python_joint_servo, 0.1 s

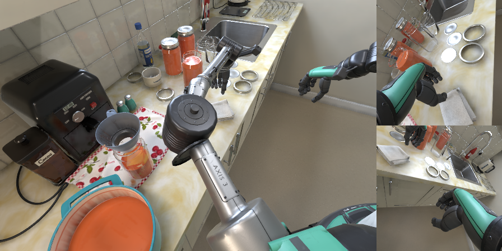R joints 95 68 -75 121 -109 73 -137, 500 -203 105, -1 0 -100, 98 21 -1, 33, tips 15 23 125, 21 70 126, 4 70 125, -13 71 122, -28 73 109. L joints 113 18 -106 62 88 -66 45, 669 72 87, -14 2 -99, -99 3 14, 35, tips 15 -22 125, 21 -72 126, 4 -71 126, -12 -72 121, -27 -74 109. Torso joints 229. Camera 99 322 576, 64 -11 -76, -25 -97 -7
right.servo_j([1.653, 1.183, -1.302, 2.110, -1.898, 1.281, -2.399])
right.gripper.move(0.033)
right.move_thumb(0.015, 0.023, 0.125)
right.move_index(0.021, 0.070, 0.126)
right.move_middle(0.004, 0.070, 0.125)
right.move_ring(-0.013, 0.071, 0.122)
right.move_little(-0.028, 0.073, 0.109)
left.servo_j([1.979, 0.313, -1.852, 1.086, 1.528, -1.150, 0.779])
left.gripper.move(0.035)
left.move_thumb(0.015, -0.022, 0.125)
left.move_index(0.021, -0.072, 0.126)
left.move_middle(0.004, -0.071, 0.126)
left.move_ring(-0.012, -0.072, 0.121)
left.move_little(-0.027, -0.074, 0.109)
torso.move(0.229)

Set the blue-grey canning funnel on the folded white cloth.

right.move_index(0.021, 0.071, 0.126)
right.move_ring(-0.012, 0.070, 0.122)
left.servo_j([2.087, 0.390, -1.865, 1.236, 1.462, -1.232, 0.953])
left.move_thumb(0.015, -0.021, 0.124)
left.move_index(0.021, -0.073, 0.125)
left.move_middle(0.004, -0.072, 0.125)
